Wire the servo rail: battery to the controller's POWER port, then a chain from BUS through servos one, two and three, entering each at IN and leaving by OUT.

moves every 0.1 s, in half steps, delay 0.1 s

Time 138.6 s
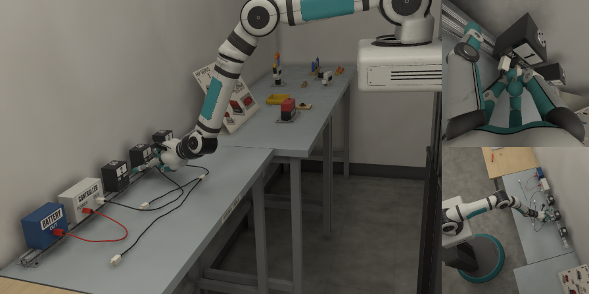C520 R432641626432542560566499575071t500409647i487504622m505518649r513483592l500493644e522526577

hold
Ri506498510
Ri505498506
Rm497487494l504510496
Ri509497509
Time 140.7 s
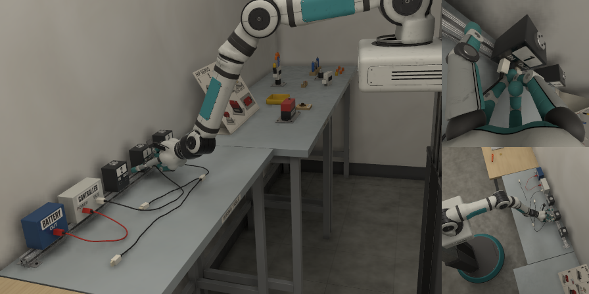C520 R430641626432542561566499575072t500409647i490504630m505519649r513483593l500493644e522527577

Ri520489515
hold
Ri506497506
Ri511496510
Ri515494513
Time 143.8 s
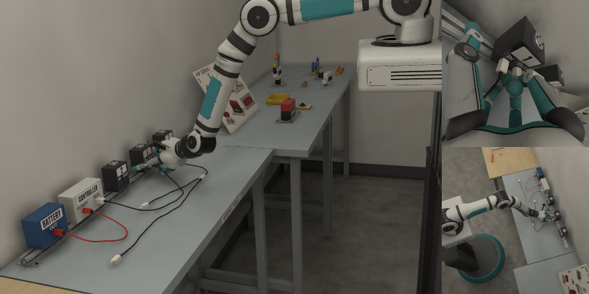C520 R431641626432541561566499575075t500409647i487504622m512521650r513483592l483499645e522526577

Rm499498499l496496503
Rm502499498l506495501
Rm503501498l510497500
Rm503501498l508499499
Rm502501498
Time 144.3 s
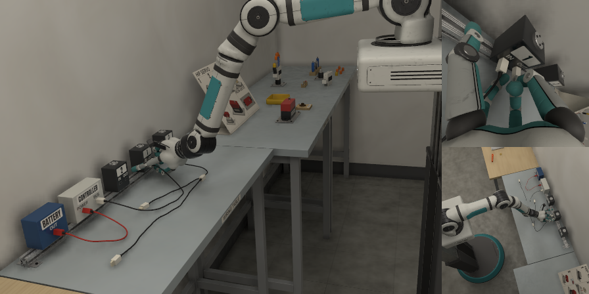C520 R431641626432541561566499575074t500409647i487504622m512519648r513483592l481495648e522526578

R504498500m502501499
R518496497
R534494492l501500500
R537488491
R535482490
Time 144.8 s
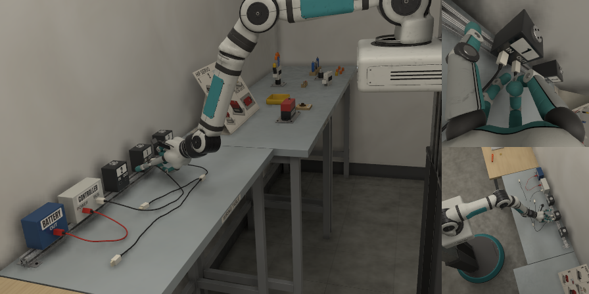C520 R435640625432541561566499575075t500409647i487504622m514520647r513483592l484495647e522523577

R527474491
R523468492
R517468495
R511468495
R507470495
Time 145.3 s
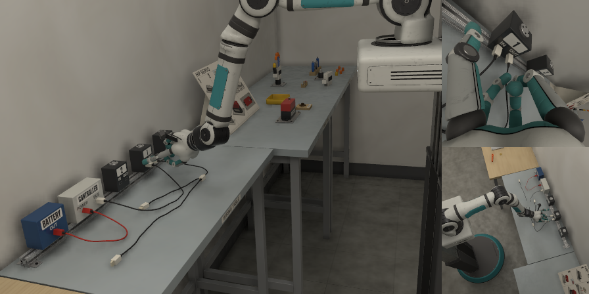C520 R441633623432541560566499575075t500409647i487504622m514520647r513483592l484495647e522514577

R507474495
R506484498
R503492501
hold
hold
Rm498497500l496499500
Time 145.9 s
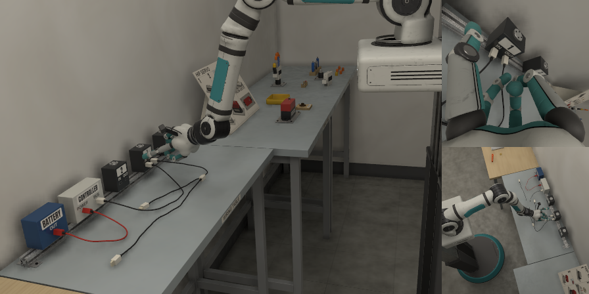C520 R442628622432541561566499575075t500409647i487504622m514520647r513483592l484495647e523508576

hold
Rl497499500
hold
hold
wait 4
R500490489496500491500
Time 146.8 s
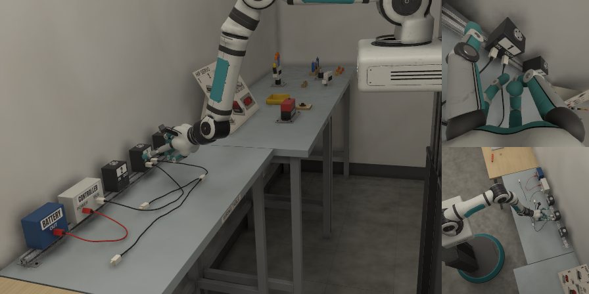C520 R442629622432541561566499575073t500409647i487504622m512517647r513483592l481494647e523508576

R497482477490498481500
R496482469483496475500
R496490465478496473500
R495496463474494474500
R493498462472492475500
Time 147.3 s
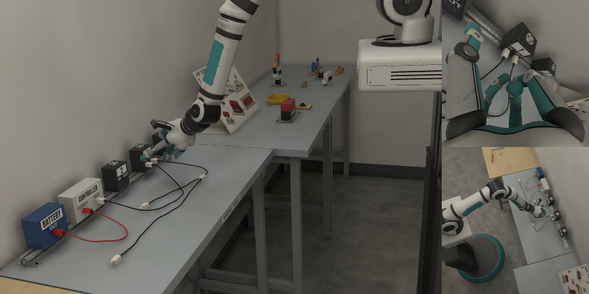C520 R441627614440561552563496577073t500409647i487504622m512517647r513483592l481494647e524498574

R493500464473488477500
R493500464473484481500
R495502467473480483500
R496502469479474485500
R496504469479470487500
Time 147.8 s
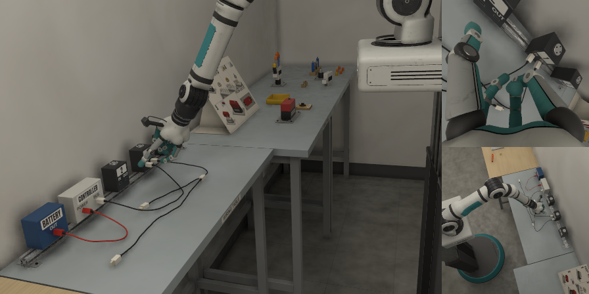C520 R439628603449582527551504586073t500409647i487504622m512517647r513483592l481494647e526492575

R496506469480470489500
R496508471483470490500
R496508471482470493500
R496508471480470493500
R496508471476470495500
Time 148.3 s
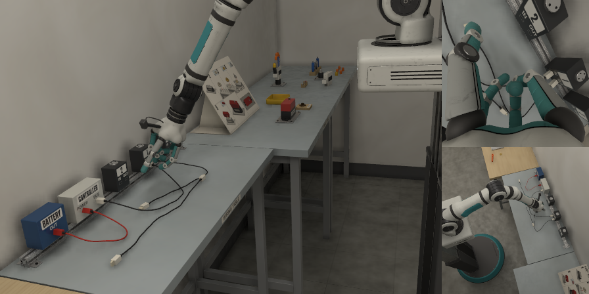C520 R437630593454589498526516595073t500409647i487504622m512517647r513483592l481494647e527494579

R498512468473474498500
R495512467468480502500
R495514467467482505500
R496514469466484508500
R496516469467484510500
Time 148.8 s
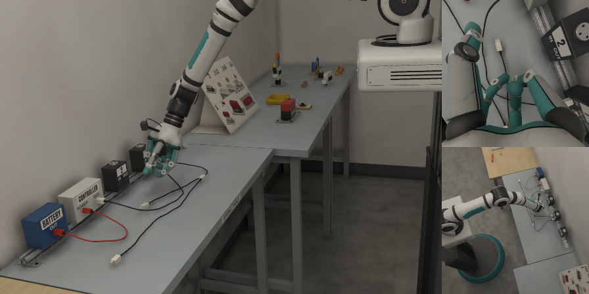C520 R436634583457584466506540591073t500409647i487504622m512517647r513483592l481494647e526503584

R495516472469484513500
R494520470469486515500
R496522469470486517500
R496526469472486521500
R495528472475488524500
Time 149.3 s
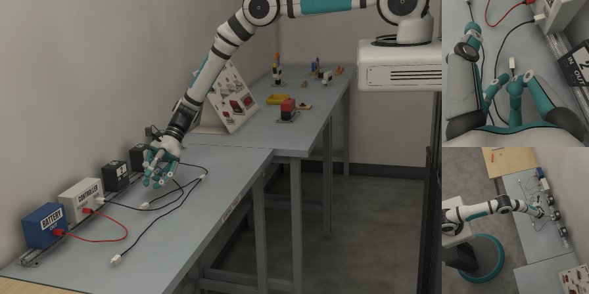C520 R434639574455564438487564576073t500409647i487504622m512517647r513483592l481494647e525520589

R497528477482490519500
R497526484488494514500
R501514491495498509500
R503504497
hold
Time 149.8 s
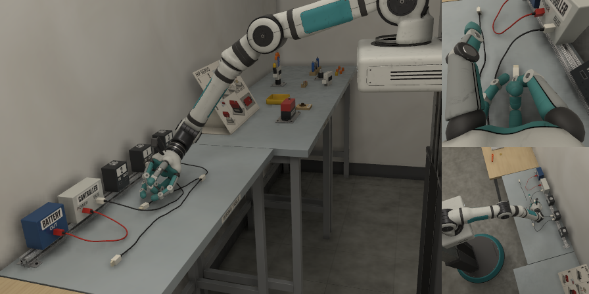C520 R432645569452551428474570566073t500409647i487504622m512517647r513483592l481494647e527539589

hold
R498504496
R495508493502500499500
R494510492504500498500
R495510493503500497500
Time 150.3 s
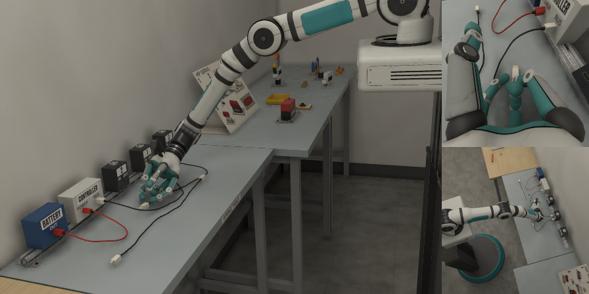C520 R431647568453551428474569567073t500409647i487504622m512517647r513483592l481494647e527541589

R498514496503500497500
R500512500504500498500
R502508499
R502500499502500499500
hold
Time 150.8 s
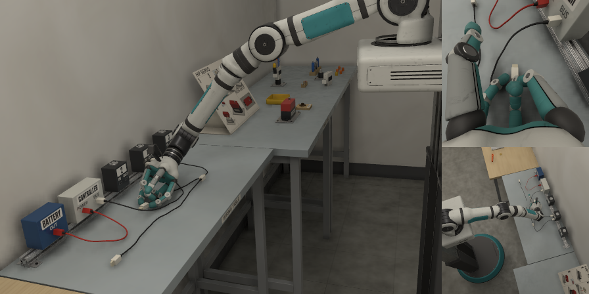C520 R431650567454554430475568569073t500409647i487504622m512517647r513483592l481494647e528544587

R503496501
hold
Rm495493500l508502500
hold
hold
Rl503501499
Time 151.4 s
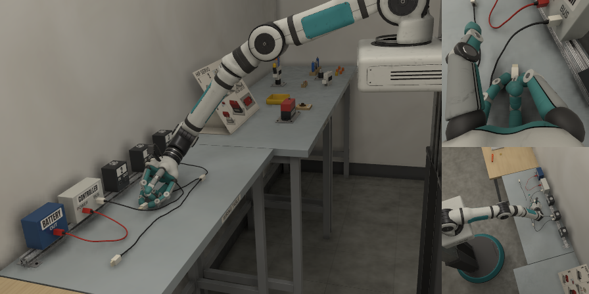C520 R431650567454555430475568569070t500409647i487504622m509513648r513483592l485495648e528544587

Rm497496498l504502498
Rm495494497l505503497
Rm494493495l507503496
Rm493493494l508504495
Rm492493493l509505495
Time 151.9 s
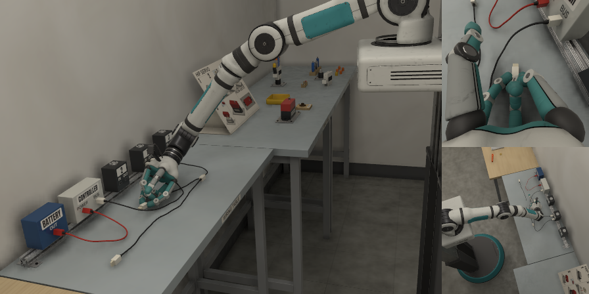C520 R431650567454555430475568569068t500409647i487504622m508510648r513483592l487495647e528544587

Rm491493493l510506494
hold
hold
Rm498500501l515506493
Rm497501501l516507492
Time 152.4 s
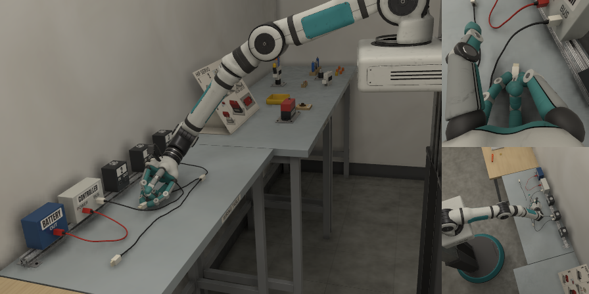C520 R431650567454555430475568569068t500409647i487504622m508510646r513483592l488495647e528544587

Rm495500501
Rm491495497l512506493
Rm488490493
Rm488489492
hold
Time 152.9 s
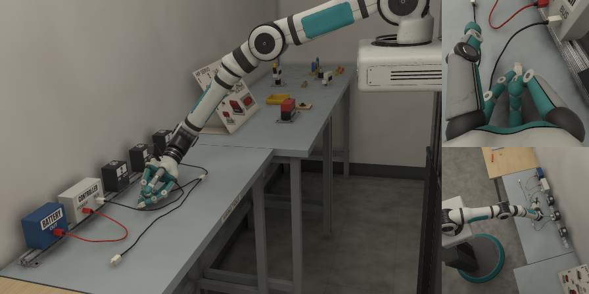C520 R430650567454555430475568569072t500409647i487504622m511515651r513483592l496496645e528544587

hold
hold
R503476503501502497500
R507456506503504492500
R504454505509510485500
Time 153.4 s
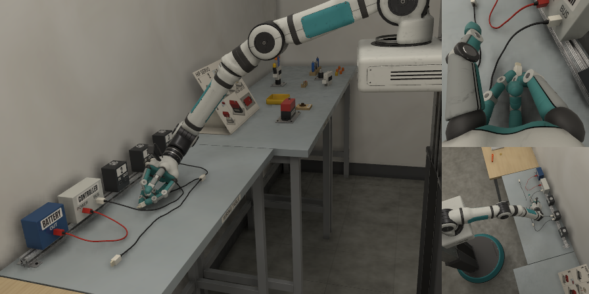C520 R431649567454555430476568569071t500409647i487504622m509516650r513483592l496495645e527541587

R503466503515516479500
R503472501520518476500
R503476501521520478500
R503480501522522480500
R503484501523522484500
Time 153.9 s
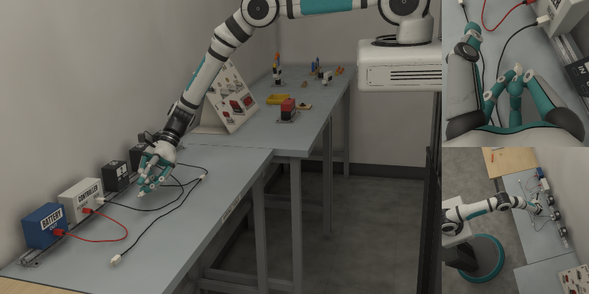C520 R431641568456572446499559580071t500409647i487504622m508516650r513483592l496494645e524519583

R502486504525524487500
R502486504526526489500
R501488502523526492500
R502490504523528497500
R502492504522530500500
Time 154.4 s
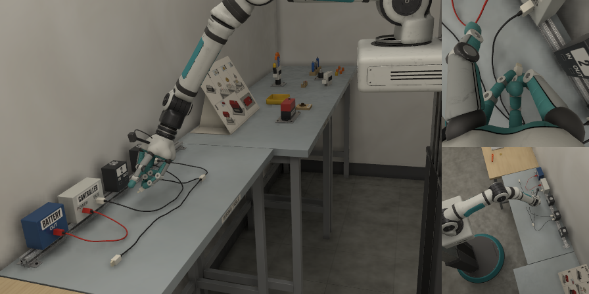C520 R431638570456586474525540589071t500409647i487504622m508516650r513483592l496494645e523505574

R502492504518532501500
R502494504515532505500
R502496504513532510500
R502496504513532510500
R500498506514532512500
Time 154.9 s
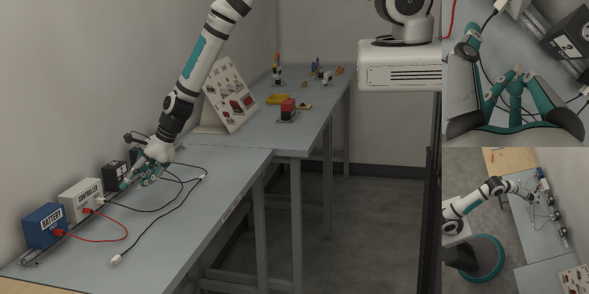C520 R430636571449586502549527583071t500409647i487504622m508516650r513483592l496494645e523501565

R500500506513532514500
R499500507513530516500
R497502508515526520500
R494504507516524523500
R491506510515520526500
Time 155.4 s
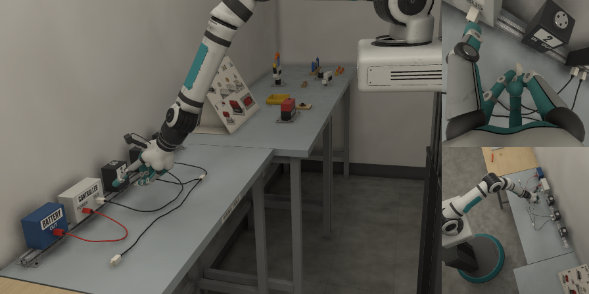C520 R428636574442577527567527569071t500409647i487504622m508516650r513483592l496494645e522504557

R487508510514518529500
R481510512512516529500
R478514514510512528500
R476516515506508524500
R479514513503506518500
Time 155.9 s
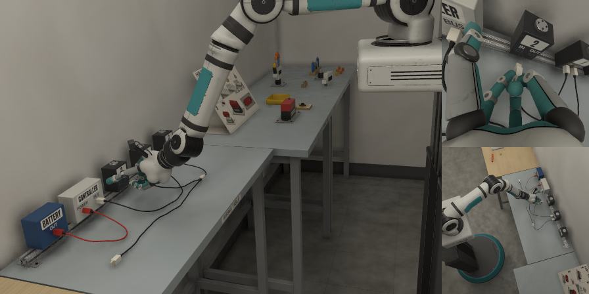C520 R423639577431556545570537561071t500409647i487504622m508516650r513483592l496494645e520517552

R488506507
R499502503
hold
hold
Rt500506501
Rt500514500
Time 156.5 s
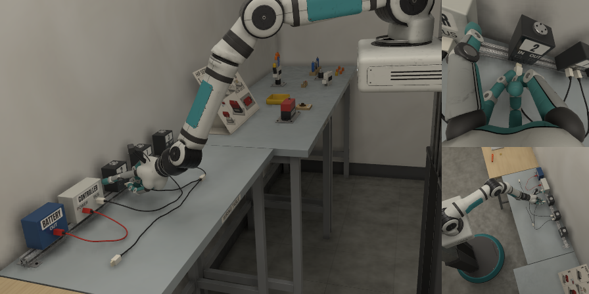C520 R419641578428550548568542560071t500409647i487504622m508516650r513483592l496494645e520524552

Rt500515500
Rt500510499
hold
hold
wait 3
R499496503506494498500
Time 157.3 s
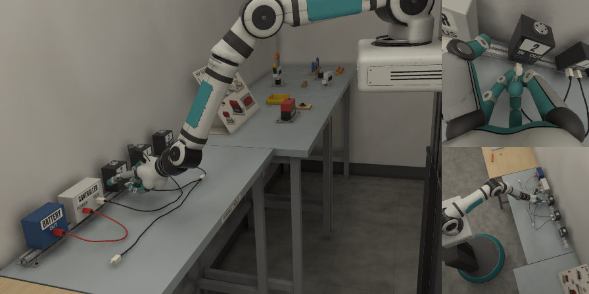C520 R419641578428550548568542560060t500426647i487504622m508516650r513483592l496494645e520524552

R495494504510488493500
R492494506512484493500
R492492506514484492500
R493494505512486493500
R495494504507490495500
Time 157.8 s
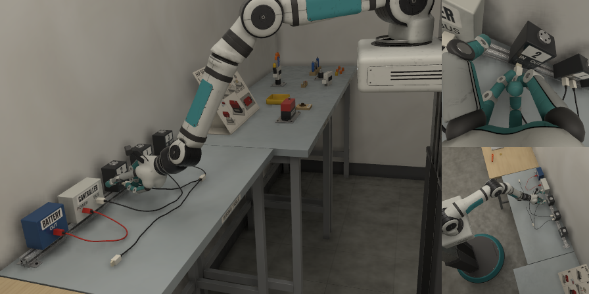C520 R417640579426549545564532570060t500426647i487504622m508516650r513483592l496494645e520524554

hold
R503496501502498499500
hold
hold
R499500503502500499500
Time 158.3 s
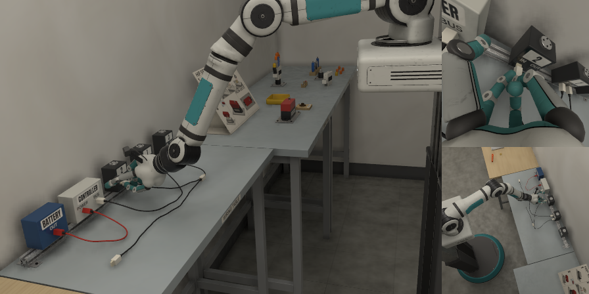C520 R417640579425550543561527575060t500426647i487504622m508516650r513483592l496494645e520523555

R498502505506500498500
R498504505
R498502505
R498498505
R495496504
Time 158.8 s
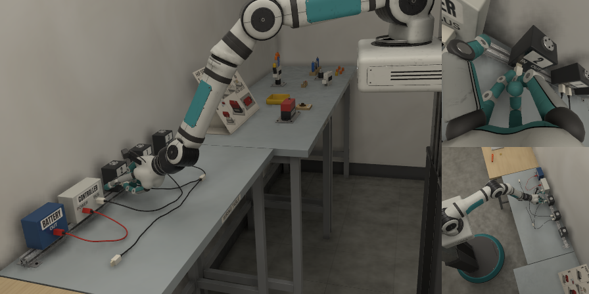C520 R416641580425549544561525575060t500426647i487504622m508517650r513483592l497494645e520525555

R495496504
R495496504
R495496504
R495496504500500500500
hold
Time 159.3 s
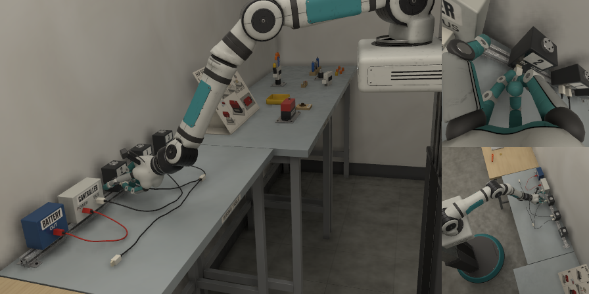C520 R415641580425550544561525575060t500426647i487504622m506517650r513483592l497494645e520526555

hold
R499498503500504500500
R499498503500508500500
R499496503498508501500
R499496503499508503500
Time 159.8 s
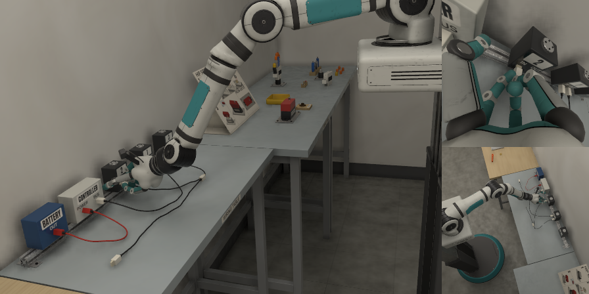C520 R415641580427550547563524573060t500426647i487504622m505517649r513483592l497494645e520527554

hold
hold
R500496504500500500500
hold
Ri505498509
Ri506498510
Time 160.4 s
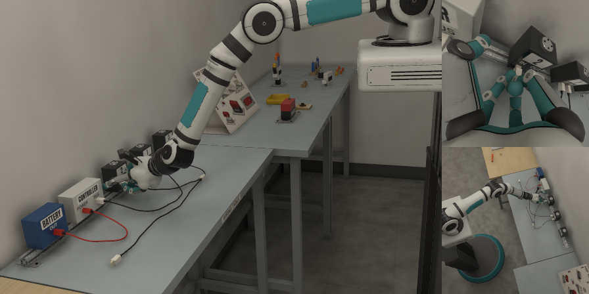C520 R414641580428550549566525571060t500426647i487504622m505517649r513483592l497494645e520528554

Ri506498509
Ri505498507
hold
hold
hold
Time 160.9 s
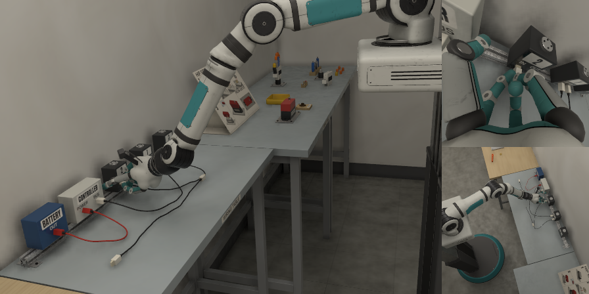C520 R414641581428550549566525571059t500426647i491503631m505517649r513483593l497493645e520528554

hold
hold
hold
R495496504
R492494506
R490492507
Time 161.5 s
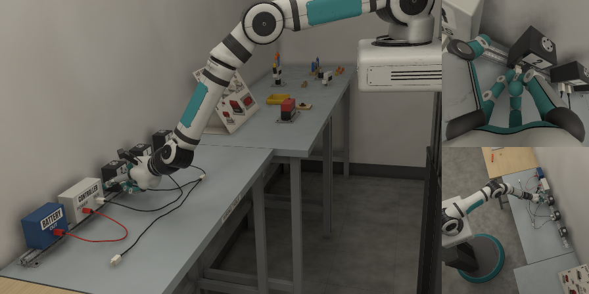C520 R414641581428550549566525571060t500426647i491503631m505517649r513483593l497493645e520528554

R488494507
R486494508i508496508
R486494508i512494512
R484494509i517492514
R485494511i520490515m497486494
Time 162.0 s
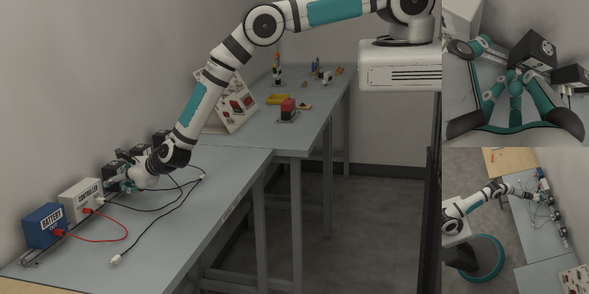C520 R413641581429550549566524571060t500426647i489504629m503518649r513483593l497494645e520529554

R487494510i520490515l506509495
hold
hold
R496496506
R500498504
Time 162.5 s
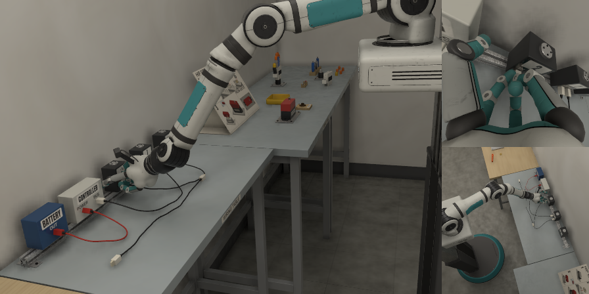C520 R412640581429550549566524571060t500426647i490503630m504518649r513483593l497493645e520530554

R503498501
R506496500
R506496500
R506496500i504499505
Ri505499507
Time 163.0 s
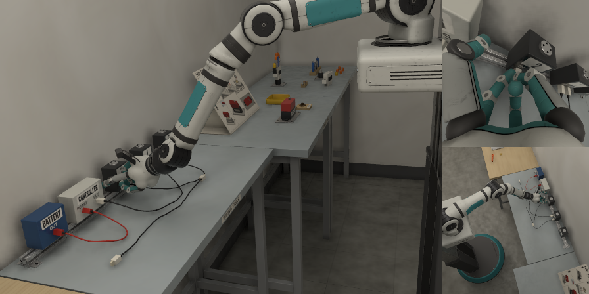C520 R413640581428550549566525571059t500426647i493502632m507516650r513483593l498492644e520528554

Ri503500504
hold
Ri506498505
Ri497500493m506500499l490503501
Ri495501492m515503500l487502502
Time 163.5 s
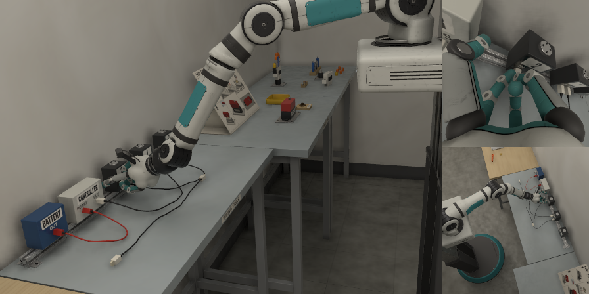C520 R413640581428550549566525571059t500426647i492503632m507517650r513483593l497493645e520528554

Rm518501499l487503501
Rm513504499l487502500
Rm497500497l490499501
Rm490499498l495498501
Rm490498499l500498501
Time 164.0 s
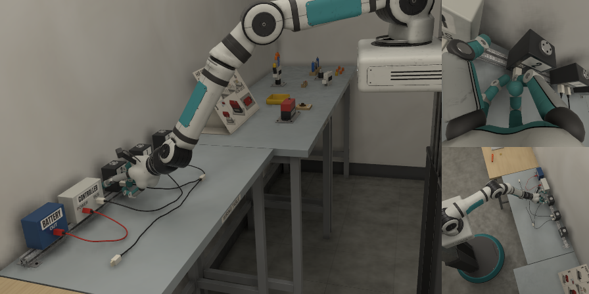C520 R413640581428550549566525571066t500426647i488504625m520519647r513483593l479496646e520528554

hold
hold
hold
R511484489
R517472480
R517470478498500496500
